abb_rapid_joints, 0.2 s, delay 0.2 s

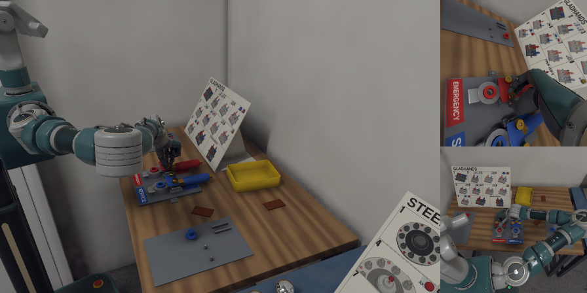R joints 110 69 -122 131 67 -43 32, 437 -145 941, 0 -1 -100, 78 62 -1, 11, tips 13 34 124, 24 59 125, 6 61 125, -10 40 64, -21 39 57. Torso joints 682. Base. Camera 51 -1087 1530, 49 74 -46, 83 -56 -1
MoveAbsJ [109.7,69.0,-121.7,130.9,67.0,-42.8,32.3], vmax, fine, tool0;
g_MoveTo 10.7;
Set_thumb [13.3,34.4,123.6];
Set_index [24.1,58.9,124.8];
Set_middle [5.8,61.3,124.9];
Set_ring [-9.9,39.9,63.6];
Set_little [-21.1,38.9,57.2];
Set_torso [682.4];
Set_base [0.0,0.0,0.0];

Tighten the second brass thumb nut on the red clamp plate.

MoveAbsJ [106.0,66.4,-118.0,135.2,51.8,-54.5,61.4], vmax, fine, tool0;
g_MoveTo 0.0;
Set_thumb [17.5,57.3,114.5];
Set_index [21.9,48.0,121.1];
Set_middle [5.8,48.4,120.0];
Set_ring [-9.8,39.9,59.0];
Set_little [-20.1,39.9,54.2];
